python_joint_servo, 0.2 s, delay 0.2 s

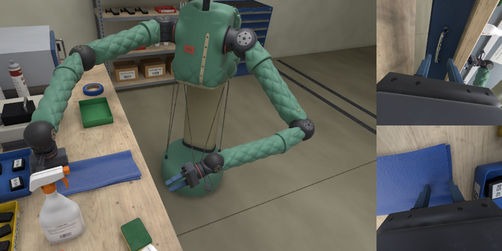R joints 87 22 -93 50 -89 84 -19, 1055 -206 173, 0 0 -100, 74 -68 0, 44. L joints 41 49 -59 104 -127 16 -84, 847 156 83, 67 -67 -31, 22 -22 95, 40. Torso joints 664. Camera 1481 423 913, -76 -25 -60, -36 93 6
right.servo_j([1.517, 0.379, -1.626, 0.864, -1.560, 1.469, -0.340])
right.gripper.move(0.044)
left.servo_j([0.710, 0.862, -1.031, 1.811, -2.219, 0.276, -1.468])
left.gripper.move(0.040)
torso.move(0.664)

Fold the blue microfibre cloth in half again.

right.servo_j([1.512, 0.372, -1.629, 0.853, -1.564, 1.464, -0.346])
right.gripper.move(0.041)
left.servo_j([0.712, 0.861, -1.033, 1.808, -2.217, 0.275, -1.469])
